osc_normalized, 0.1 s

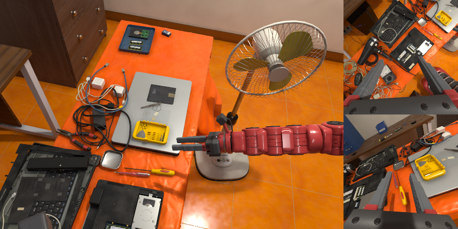R 611 -262 145, 93 4 -38, -16 -87 -47, 41. L 711 160 459, 33 -29 -90, -65 -76 1, 80. Camera 595 193 902, 6 -60 -80, -98 -20 7

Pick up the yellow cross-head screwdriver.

[-0.031, 0.042, -0.047, -0.147, -0.054, 0.058, -0.03, 0.000, 0.000, 0.000, 0.000, 0.000, 0.000, -1.00]
